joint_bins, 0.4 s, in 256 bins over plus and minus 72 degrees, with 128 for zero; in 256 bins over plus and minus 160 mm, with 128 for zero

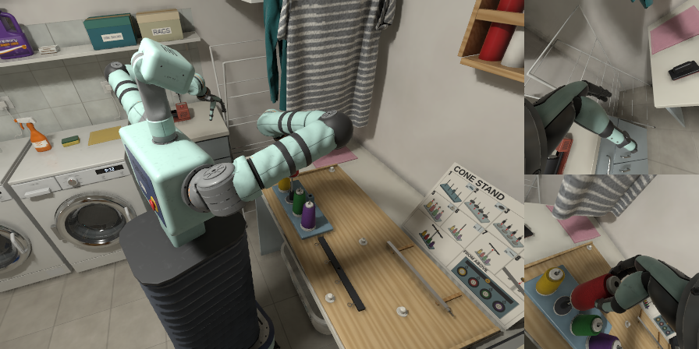R joints 102 40 -91 116 93 -99 140, 437 -29 259, 0 0 -100, 99 -15 0, 37, tips 13 13 104, 20 64 105, 5 62 105. L joints 49 117 -55 127 88 -59 79, 382 443 290, 0 0 -100, -94 -34 0, 81, tips 13 10 103, 18 -89 104, 3 -90 105. Torso joints 361. Base. Camera -172 -702 861, 45 66 -60, 80 -60 -6

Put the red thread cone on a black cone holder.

127 127 127 128 126 128 129 72 128 128 128 129 128 128 128 127 128 128 128 128 128 128 128 128 255 128 128 128 128 128 128 128 128 128 128 128 128 128
